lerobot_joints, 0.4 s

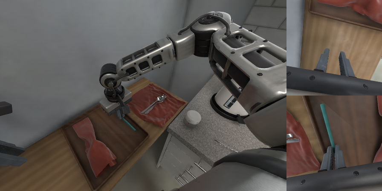R joints 99 19 -113 101 -85 69 56, 405 -39 45, 0 0 -100, -40 92 0, 6. L joints 81 77 -80 132 -90 85 -12, 329 258 112, 5 -12 -99, -92 -40 0, 26. Torso joints 476. Base. Head -22 45. Camera 115 -30 441, 66 -27 -71, -37 -93 0
{"right_j1.pos": 98.9, "right_j2.pos": 18.9, "right_j3.pos": -113.0, "right_j4.pos": 100.9, "right_j5.pos": -85.1, "right_j6.pos": 68.5, "right_j7.pos": 55.8, "right_grip.pos": 6, "left_j1.pos": 80.9, "left_j2.pos": 76.7, "left_j3.pos": -80.2, "left_j4.pos": 132.1, "left_j5.pos": -89.6, "left_j6.pos": 84.9, "left_j7.pos": -11.5, "left_grip.pos": 23, "t1.pos": 475.9, "forward.pos": 0.0, "left.pos": 0.0, "turn_left.pos": 0.0, "pan.pos": -22.0, "tilt.pos": 45.0}

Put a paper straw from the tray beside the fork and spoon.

{"right_j1.pos": 100.8, "right_j2.pos": 22.1, "right_j3.pos": -111.6, "right_j4.pos": 102.3, "right_j5.pos": -83.5, "right_j6.pos": 71.1, "right_j7.pos": 43.5, "right_grip.pos": 3, "left_j1.pos": 81.0, "left_j2.pos": 76.7, "left_j3.pos": -80.2, "left_j4.pos": 132.1, "left_j5.pos": -89.6, "left_j6.pos": 84.9, "left_j7.pos": -11.5, "left_grip.pos": 23, "t1.pos": 475.9, "forward.pos": 0.1, "left.pos": 0.0, "turn_left.pos": 0.0, "pan.pos": -22.0, "tilt.pos": 45.0}
